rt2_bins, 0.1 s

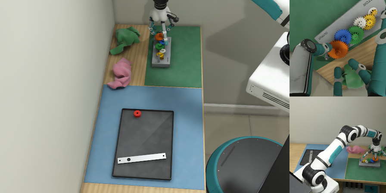R 739 -39 113, 0 0 -100, 85 53 0, 48, tips 0 -32 147, 112 -36 131, 19 26 147, -19 26 146, -112 -37 129. Camera -72 1106 1307, 40 -49 -78, -80 -60 -3

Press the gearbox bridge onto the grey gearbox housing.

0 124 135 139 128 128 128 177 128 128 128 128 128 128 128 128 128 128 128 128 128 128 128
